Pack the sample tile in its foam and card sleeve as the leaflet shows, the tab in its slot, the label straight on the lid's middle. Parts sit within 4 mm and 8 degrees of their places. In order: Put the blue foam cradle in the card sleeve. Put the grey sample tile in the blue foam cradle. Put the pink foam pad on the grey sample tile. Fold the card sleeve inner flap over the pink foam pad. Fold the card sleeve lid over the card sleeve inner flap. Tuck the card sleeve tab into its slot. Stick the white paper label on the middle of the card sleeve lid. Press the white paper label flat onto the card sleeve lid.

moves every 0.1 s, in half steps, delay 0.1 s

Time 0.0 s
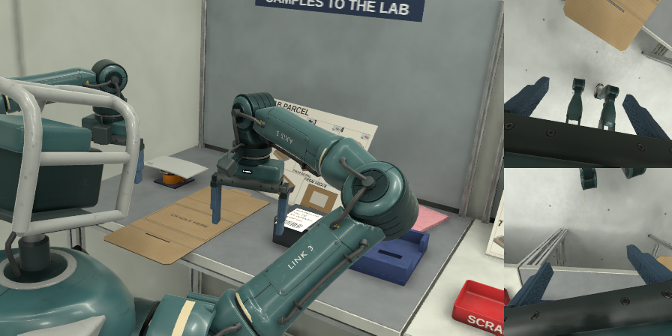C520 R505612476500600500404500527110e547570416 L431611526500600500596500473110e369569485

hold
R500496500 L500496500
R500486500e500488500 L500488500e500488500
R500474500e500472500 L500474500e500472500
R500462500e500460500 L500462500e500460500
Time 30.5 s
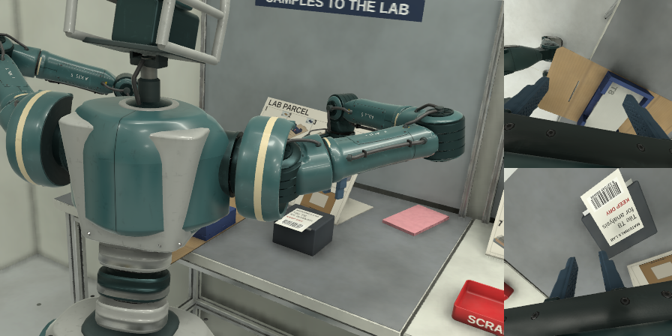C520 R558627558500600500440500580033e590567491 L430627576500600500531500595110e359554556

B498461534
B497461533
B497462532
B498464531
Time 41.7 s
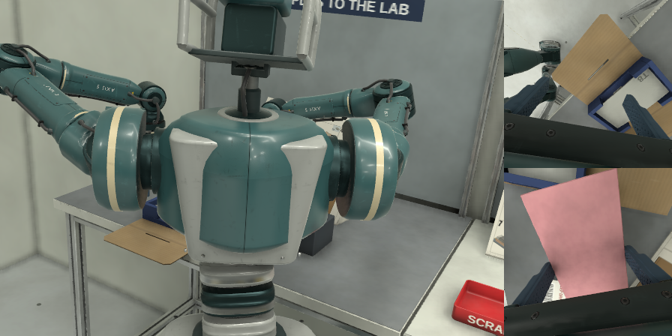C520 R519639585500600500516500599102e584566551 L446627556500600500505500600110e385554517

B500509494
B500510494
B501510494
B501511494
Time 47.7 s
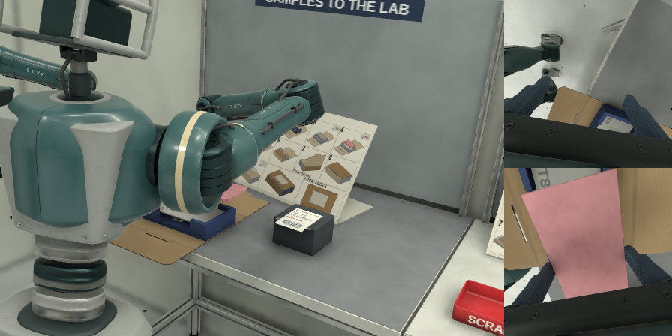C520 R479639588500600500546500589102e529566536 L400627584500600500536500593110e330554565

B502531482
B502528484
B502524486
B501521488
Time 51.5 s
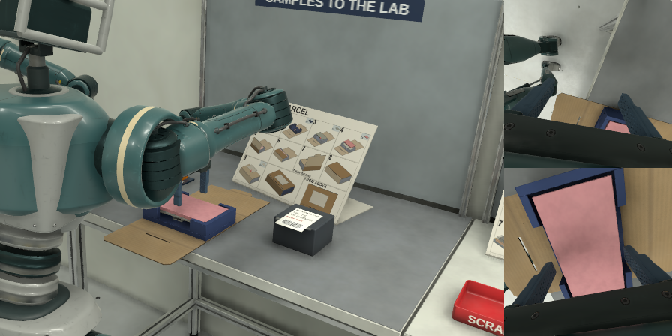C520 R468647590499600500555500584097e514571535 L403632583501600501544499590095e332551587

R512482519498544500500 L596536425
R515498526498556500500 L588538433502500498500
R516504528500560500500e488496510 L576540441
R517504526500562500500 L560548452501500496500
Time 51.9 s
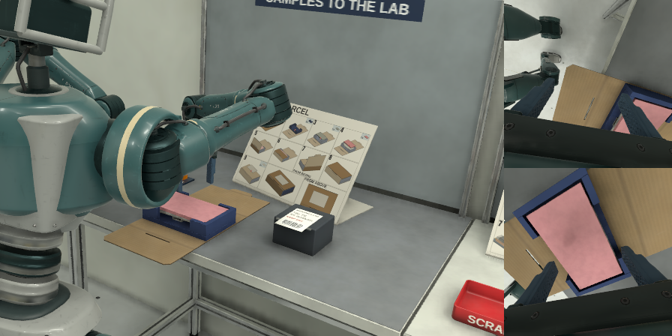C520 R470641594500600500576500564095e513568536 L423640568501600504544496590095e360550591

R516502528500562500500 L545558463501500496500
R517504526500562500500 L527568479e560536499
R517506526500560498500 L510568492e538536502
R517506526500558498500 L500542500e516524503
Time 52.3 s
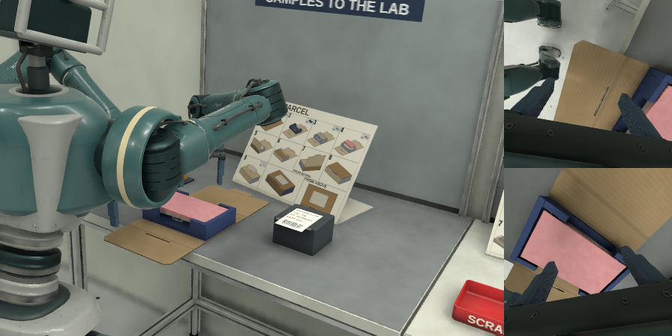C520 R474642600499600500597501524095e511568538 L432652560502600504544495590095e377557590

R513506523500554500500 Le504508501
R512508519500548500500 L500500502
R514510519500544500500 L500500500
R514514521500544498500
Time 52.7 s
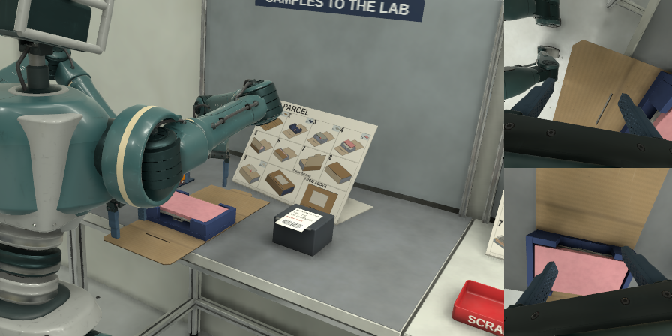C520 R476643604499600500599501488095e508569540 L432657560503600504544495590095e379560591

R512522519500546498500
R511538517500540500500
R509554514500532500500
R505566507500518500500
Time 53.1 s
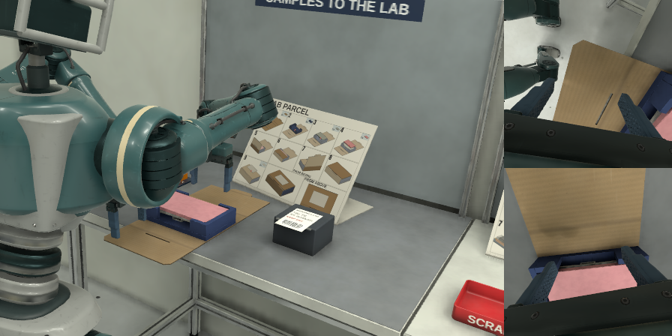C520 R480648609500600500588500453095e506572542 L432657560503600504544495590095e379560591

R502566502
R500542500
hold
hold
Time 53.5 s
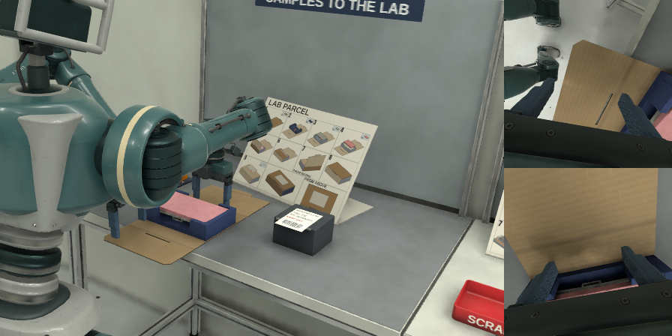C520 R480660610500600500584500446095e504579544 L432657560503600504544495590095e379560591

hold
R497506497 L502512500
R491514494 L502522500502500498500
R489518494 L502528500
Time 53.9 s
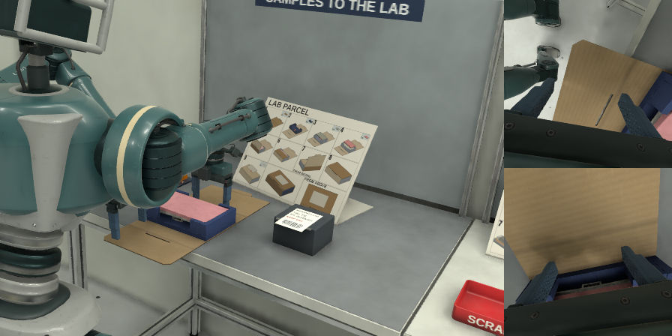C520 R480661609500600500584500446095e504579544 L433659560503600504544495589095e380560591

R489518494 L502526500504500499500
R493520496 L502526500502500498500
R498520498 L502524500
R500512500 L500514502
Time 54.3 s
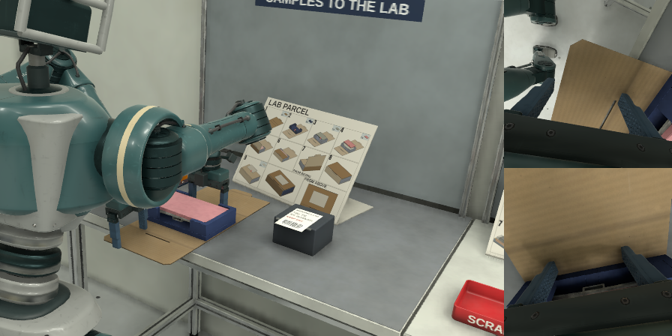C520 R478665608500600500584500447095e503581544 L433665560504600507544492589095e382564591

L500506502
L505500507
L508500512
hold
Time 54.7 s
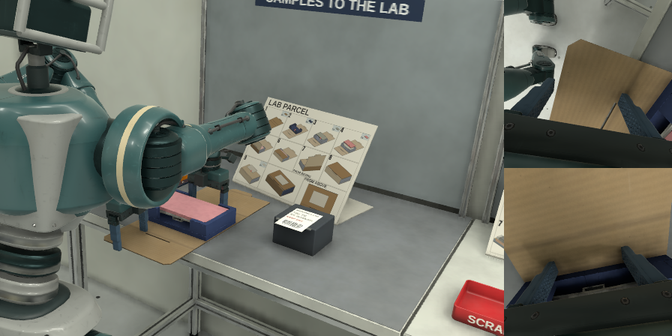C520 R478665608500600500584500447095e503581544 L433666561504600507544492589095e383565591

hold
L502492502499500496500
L501484504496500491500
L501484504491500484500
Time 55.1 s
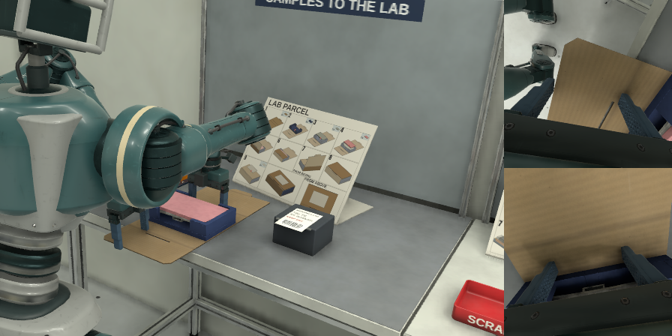C520 R478665608500600500584500447095e503581544 L434665561506600506544492589095e382565591

L501488504488500479500
L503488505486500472500
L503486505484500470500e430508513
L503484505488502471500
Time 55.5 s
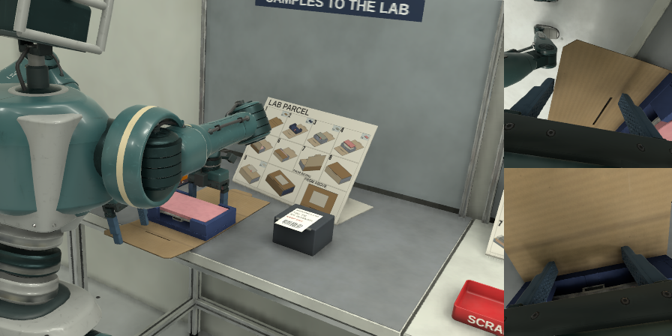C520 R478665609500600500584500446095e503581544 L434662562523597496543493590096e370566595

L505480505493506474500
L509474504502518480500
L512470501513530487500
L515468495523540491500
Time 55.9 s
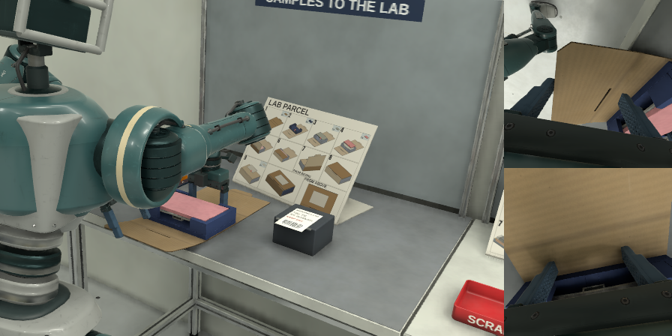C520 R478665609500600500584500446095e503582544 L435657562538592491550488586095e359566596

L516470491528548494500
L515472487530552494500e530456486
L515474487530554494500e528454484
L513476488530554494500e524458483
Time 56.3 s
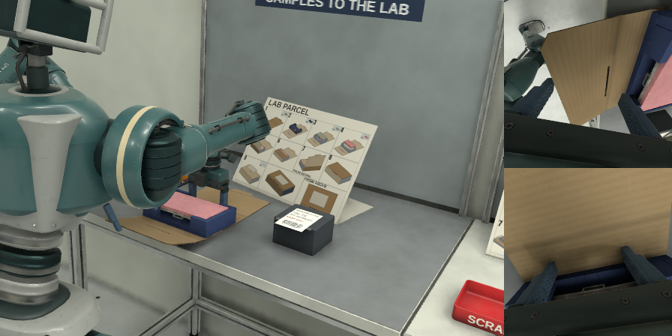C520 R478665609500600500584500446095e503582544 L438651559540591496575470559096e363559594

L509480488528552494500e522462482
L507480487529552496500e523462480
L507480487531554497500e523462478
L505482489531556497500e522460476
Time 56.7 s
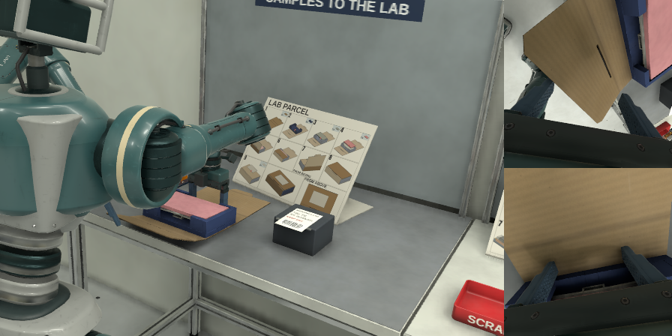C520 R478665609500600500584500446095e503582544 L439647556542591499588460525095e368550590

L502486490531556497500e520462476
L500488492531554499500e518464475
L497490493529552500500e518466475
L497492495529548500500e520466474
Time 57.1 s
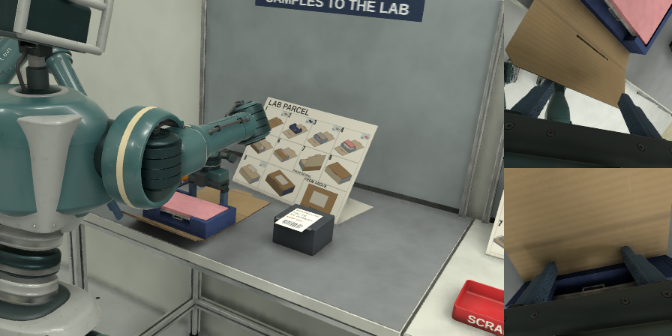C520 R478665609500600500584500446095e503582544 L440643553544590502587458475095e372542585

L500494498528540504500
L507496508532530513500
L515496516536518522500
L523496526539502527500e589454403
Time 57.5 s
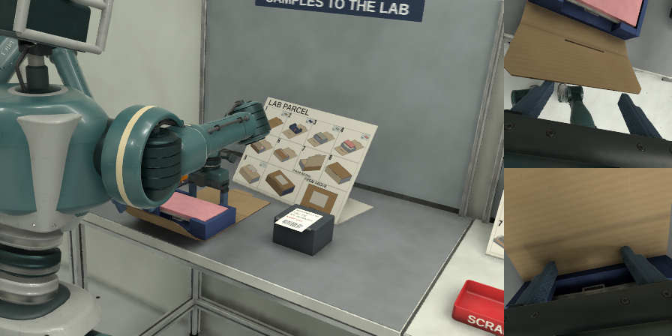C520 R478665609500600500584500446095e503582544 L440641552541591508579469448095e379534577

L530496533539490527500e579486429
L529500537531490517500e550514478
L529508543523494507500e531530509
L531514548518498500500e520536523
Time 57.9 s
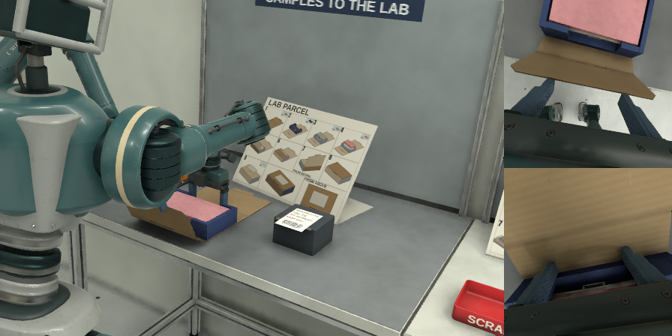C520 R478665609500600500584500446095e503582544 L445640559526590534584496446095e393529564

L527514545517500498500e512536527
L516510528e508524518
Le507510506
L501506504
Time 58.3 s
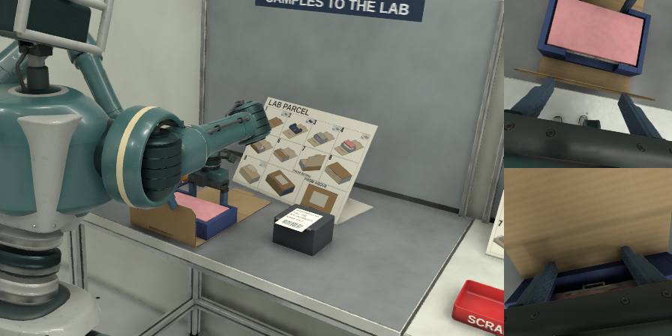C520 R478665609500600500584500446095e503582544 L450641566527587542585499447095e395535568

hold
L500508502
L497516495e503520513
L494526489e504538528
L496536491500502502500e506550536
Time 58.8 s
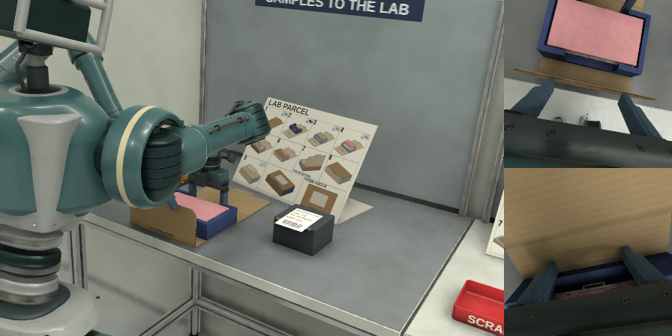C520 R478665609500600500584500446095e503582544 L450641566527586542584499446095e395536569

L499550496e512562537
L498568498e519574537
L503556505e514568530
L501542504e508550520
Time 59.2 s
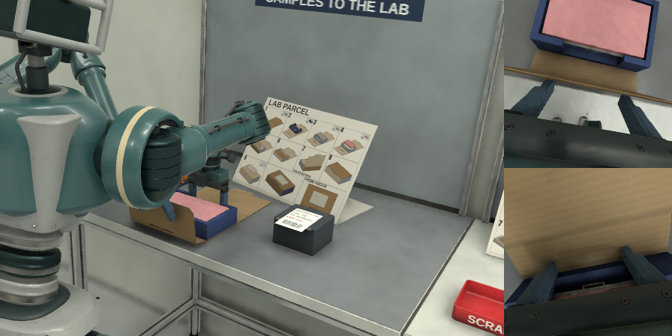C520 R478665609500600500584500446095e503582544 L449650564528586542584499446095e396548577

L501538504500500500500e504548519
L503536505e499552522
L503532507e501542515
L504514509e499516506
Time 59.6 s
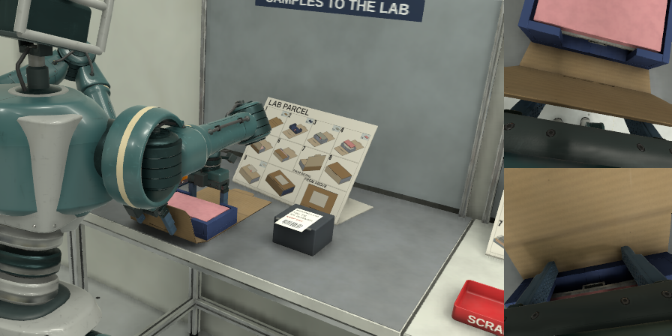C520 R478665609500600500584500446095e503582544 L449658565527587542584500446095e397559582

L508492510
L513480517
R500512498 L514478519
L515478524
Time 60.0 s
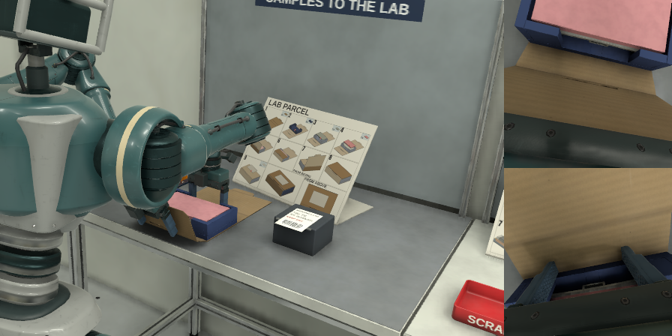C520 R478665609500600500584500446095e503582544 L450658566527587542584500446095e397560583

L518478529
L520480531
L520482531
L516490522
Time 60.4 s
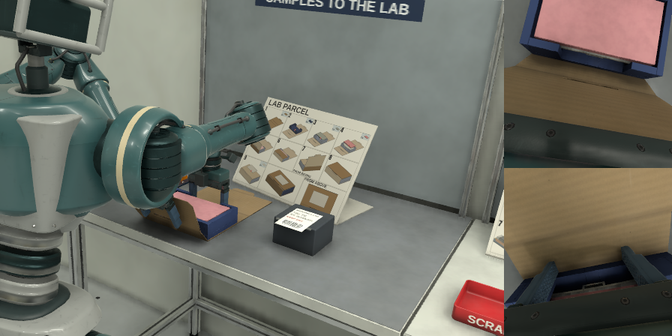C520 R478665609500600501584500446095e503582544 L452654570526587541584501446095e394557583

L511496515
hold
hold
hold
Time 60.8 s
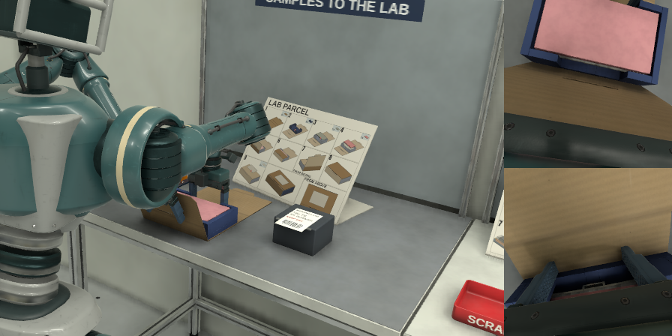C520 R478665609500600501584500446095e503582544 L454653572526587542584501446095e394556583

L500492498
L497484493
L495476493
L497470493
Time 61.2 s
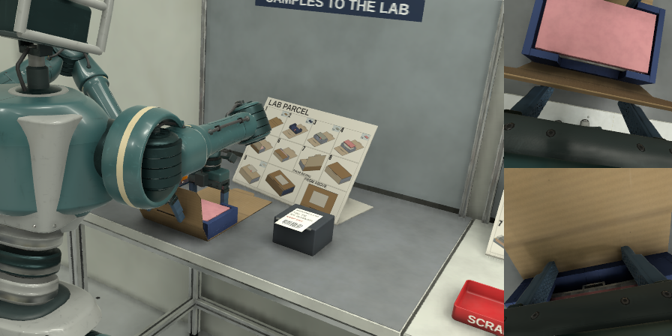C520 R478665609500600500584500446095e503582544 L453651571527587542584500446095e393555583

L499466496
L498468498
L500478500
hold
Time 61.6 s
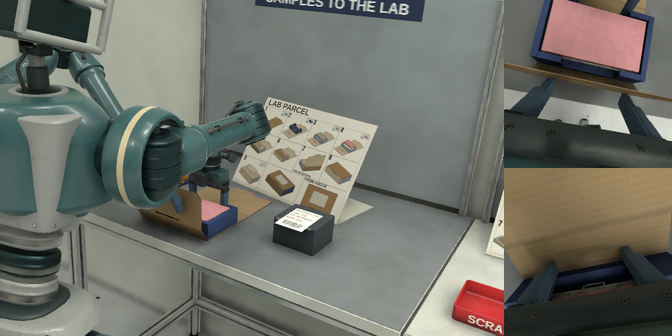C520 R478665609500600501584500446095e503582544 L453644570527587542584500446095e391550582

hold
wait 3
L502502502
hold
hold
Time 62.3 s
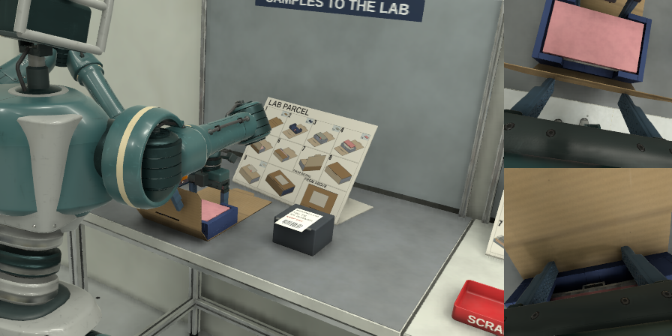C520 R478665609500600501584500446095e503582544 L453643570527587542584500446095e390550582

hold
L498506498
L499512496
L499516496
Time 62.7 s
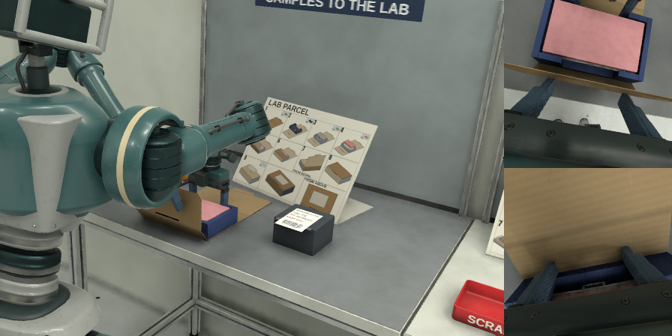C520 R478665609500600501584500446095e503582544 L453644570527587542584500446095e390550582

L500514500
L506506511
L517496526
L521494533
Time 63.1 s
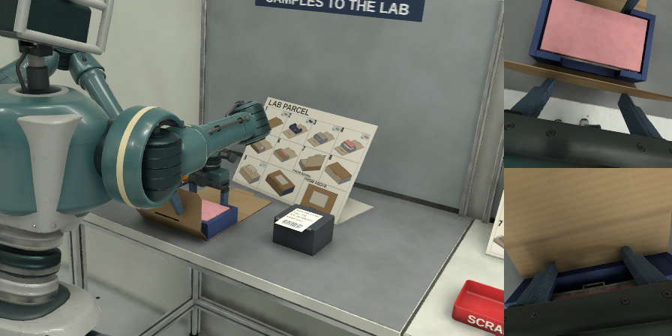C520 R478665609500600501584500446095e503582544 L453646571527587542584500446095e391552582

L523496536
L521500535
L521506533502500498500
L521510533505500497500
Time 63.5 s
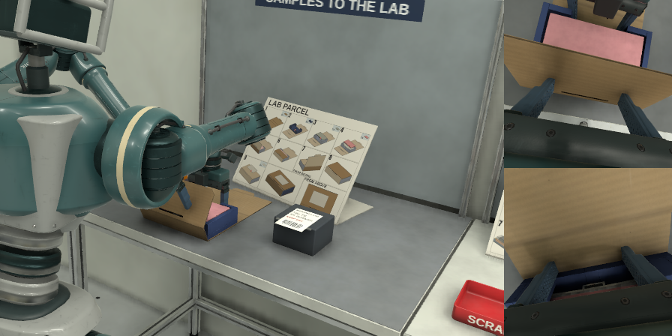C520 R478665609500600501584500446095e503582544 L458645578527587542584500446095e390552583

L521514533507500495500
L520518531512500490500
L519520527519500488500
L512520519524500485500
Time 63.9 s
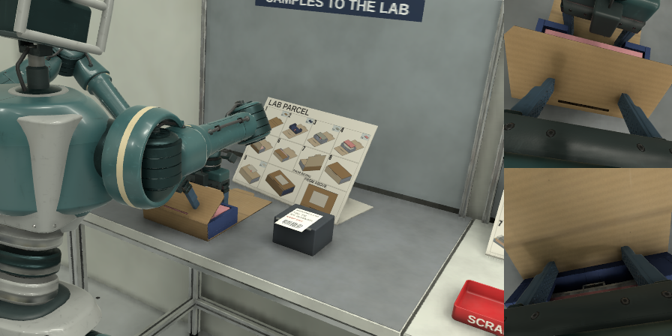C520 R478665609500600501584500446095e503582544 L462648584531582549584500446095e392556584

L508522512526502483500e520536500
L505520507524500483500e512550509
R498508498 L502520502519500486500
R505494505 L500514500512500492500
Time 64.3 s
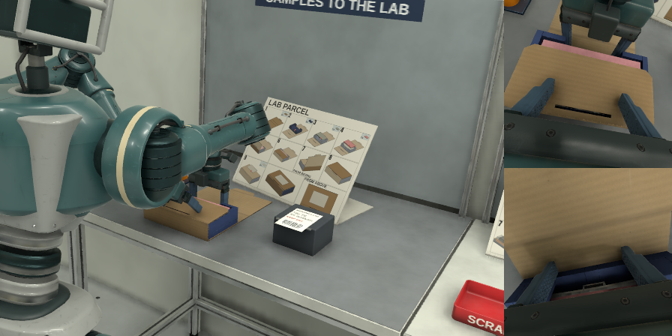C520 R478665609500600500584500446095e503582544 L463651586540567562584500446095e396563584

R513476515502500498500
R525466536509500496500
R536470553517500489500
R547482574526500483500
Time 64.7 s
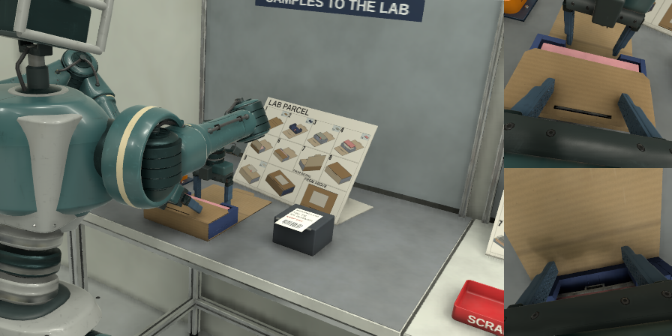C520 R482660614502600504584500446095e503580545 L464651586542563566584501446095e398565583

R558490590536500477500
R565496598540500474500
R563496598540500474500
R563494598540500474500
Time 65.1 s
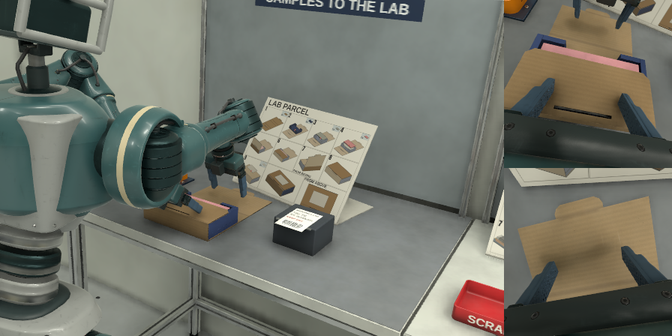C520 R494658632518594529584500446095e499581547 L464651587542563566584501446095e398565583

R560494593540500474500
R538496560526500483500
R513500523
hold
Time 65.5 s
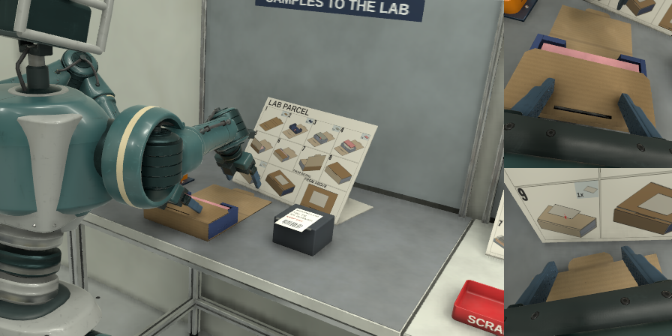C520 R504657647531582548584500446095e491588550 L464651587542563566584501446095e398565583

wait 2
L498512500496500501500
hold
R502502502
hold
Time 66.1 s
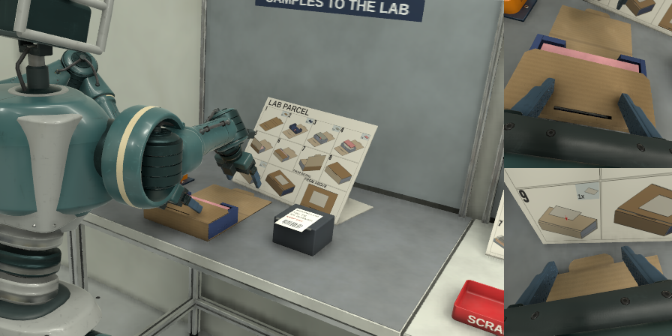C520 R504657648531582548584500446095e491588550 L464651587542563565584500446095e397565584

hold
hold
R502512500
R502524502
R502530502
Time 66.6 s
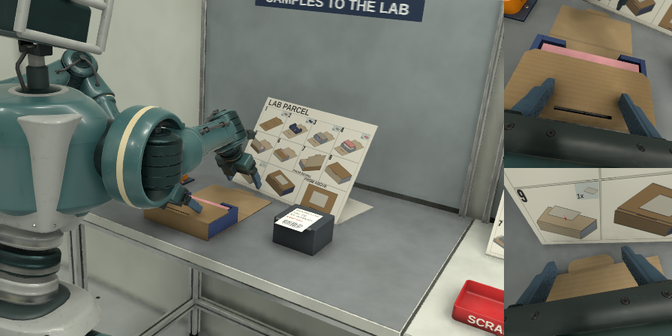C520 R504658648531582548584500446095e490589550 L464651587542563565584500446095e397565584

R502528502
R502520502
R500514502
R500510502
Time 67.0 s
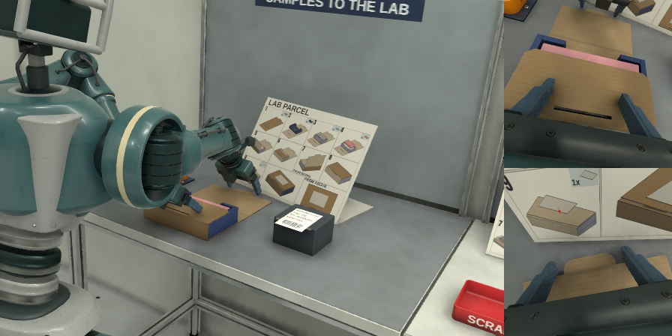C520 R504663648531582548584500446095e487594551 L464651587542563565584500446095e397565584

R500510502
hold
hold
R502502500
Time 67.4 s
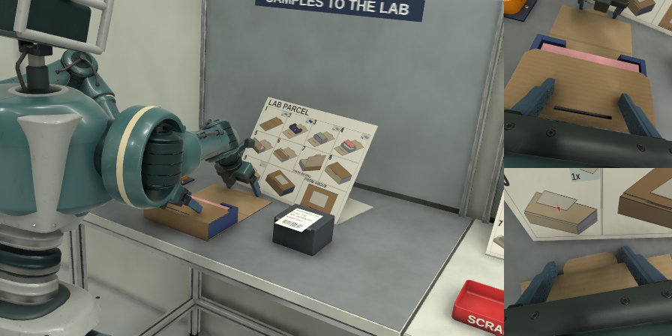C520 R504664648531582548584500446095e486595551 L464651587542563565584500446095e397565584

hold
R502502500500500500460
R502502500500500500460
R502502500500500500460
R502502500500500500460
R502502500500500500460
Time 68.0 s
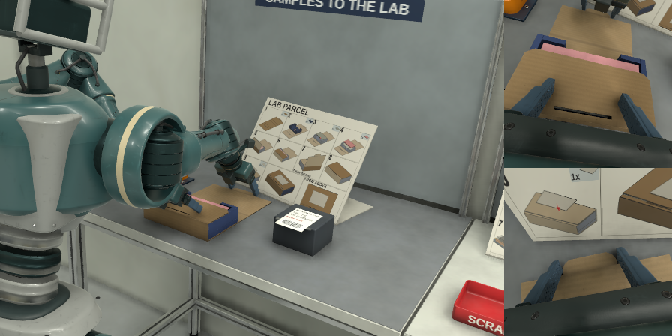C520 R504664648531582548584500446081e486595551 L464651587542563565584500446095e397565584

R502502500500500500490
R502502500500500500490
R502502500500500500490
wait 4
R500486500502500498500
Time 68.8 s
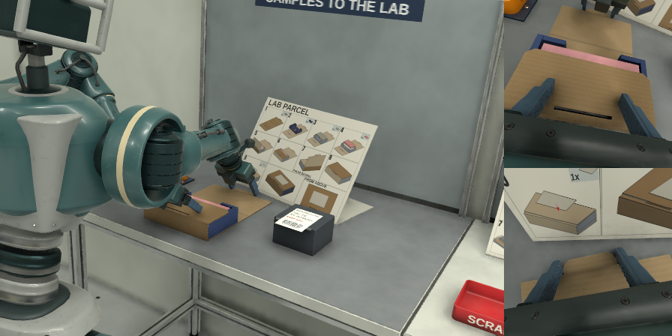C520 R504664648531582549584500446079e487595551 L464651587542563565584500446095e397565584

R500468500505500495500
R498456498508500493500
R497452495510500494500e539456488 L497512497
R494448490510500492500e543456481
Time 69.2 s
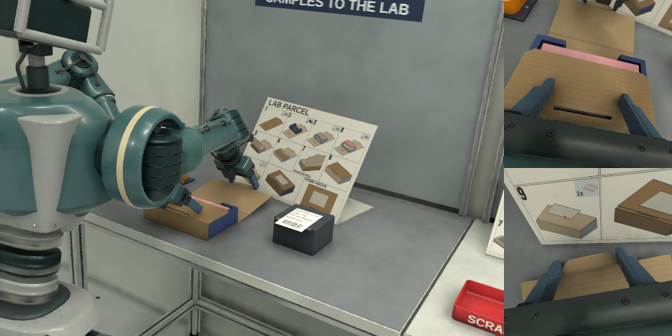C520 R504657648534578552584500446079e491588550 L464651587542563565584500446095e398565584

R491442486512500492500
R488440481512500492500
R486442479512500492500e535460479
R483444474512500492500e536468477
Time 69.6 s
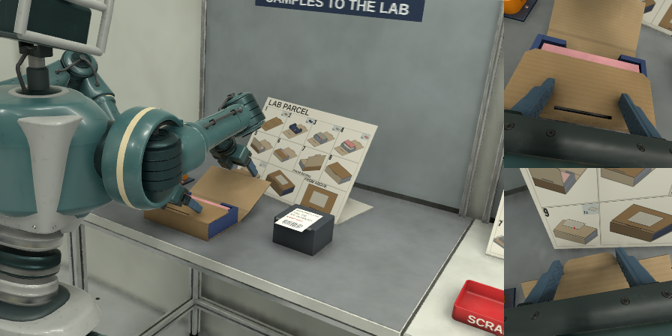C520 R502645644538571559584500446079e499578546 L464651587542563565584500446095e397565584

R482448471510500494500e527464479
R478450469507500495500e521460480
R477454464507500495500e516458481
R474456461507500495500e517462479
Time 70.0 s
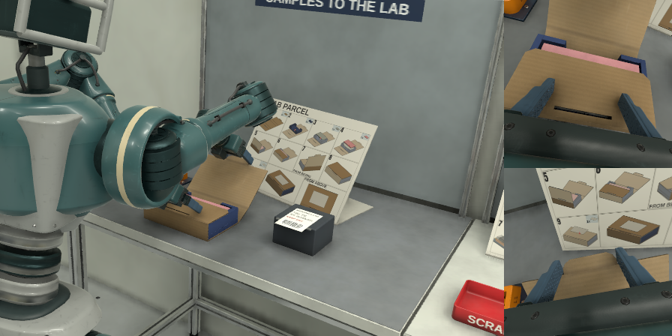C520 R498633638542564565584500446079e506570542 L464651587542563565584500446095e397565584

R472462459505500497500e514466481
R471466457505498497500
R469470454505498497500
R469474452505500497500
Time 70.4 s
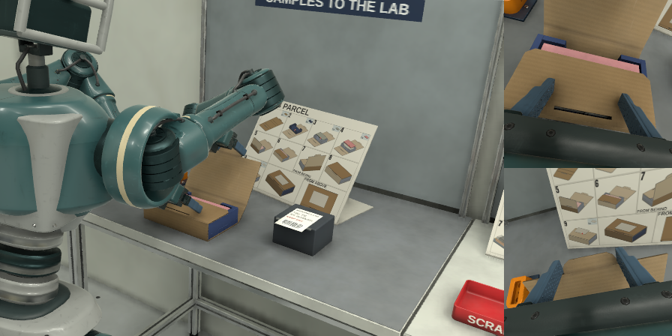C520 R492624629544558569584500446079e509562538 L464651587542563565584500446095e397565584

R468480450503500497500
R466484450503500497500e500478490
R469490452503500497500e497480493
R480498469
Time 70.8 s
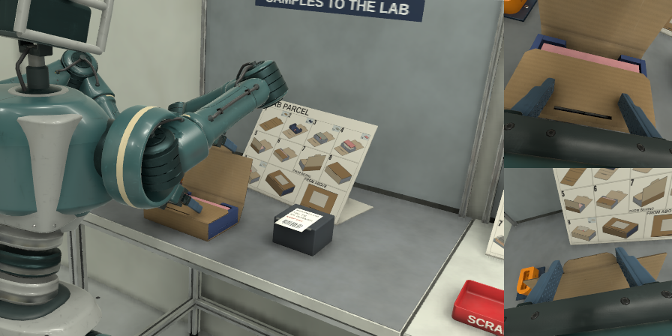C520 R485619618546553571584500446079e510558535 L464651587542563565584500446095e397565584

hold
hold
hold
R516514528488500508500
R533522556479500514500
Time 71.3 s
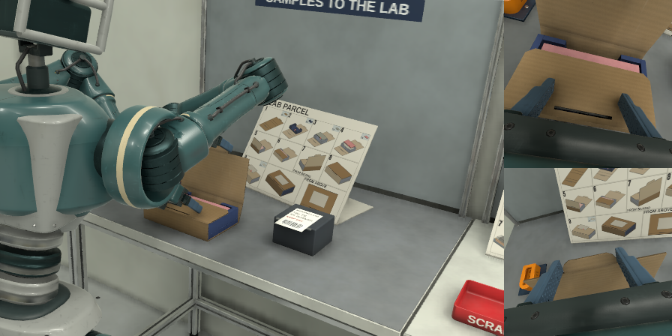C520 R483618616547552572584500446079e510556535 L464651587542563565584500446095e397565584

R542534569474500517500
R539538564476500517500
R536544559476500515500e480530526
R534550559476500515500
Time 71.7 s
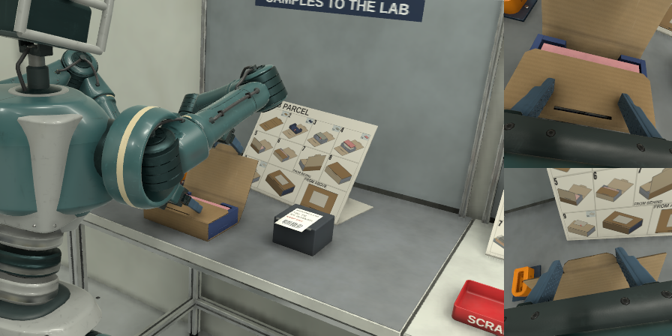C520 R491623628540568562584500446079e510561537 L464651587542563565584500446095e397565584

R533556554478500516500
R530560550479500514500
R526558542481502512500
R521552535483502511516
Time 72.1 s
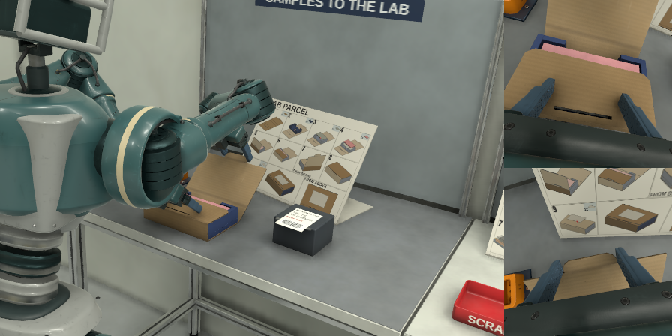C520 R498634639532581549584500446079e504571543 L464651587542563565584500446095e397565584

R514530521490502506500
R506506510
R502494502500500500500
R500494500
